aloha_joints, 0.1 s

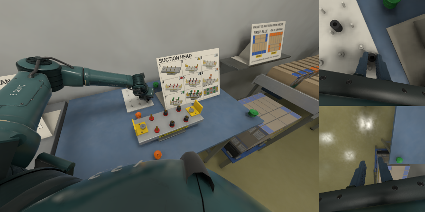R joints 120 73 -92 100 -76 115 -110, 391 -401 1162, 0 0 -100, 64 77 0, 29. L joints 90 42 -112 92 -121 53 68, 588 229 882, 50 2 -87, 5 -100 0, 19. Torso joints 411. Base. Head 15 46. Camera 107 21 1340, 67 18 -72, 26 -97 0
[1.565, 0.738, -1.956, 1.609, -2.113, 0.921, 1.192, 0.17, 2.093, 1.270, -1.603, 1.740, -1.322, 2.001, -1.926, 0.26, 0.411, 0.000, 0.000, 0.000, 0.262, 0.803]

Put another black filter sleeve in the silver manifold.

[1.603, 0.757, -1.938, 1.649, -2.086, 0.968, 1.186, 0.00, 2.093, 1.270, -1.603, 1.740, -1.321, 2.001, -1.926, 0.26, 0.411, 0.000, 0.000, 0.000, 0.262, 0.803]
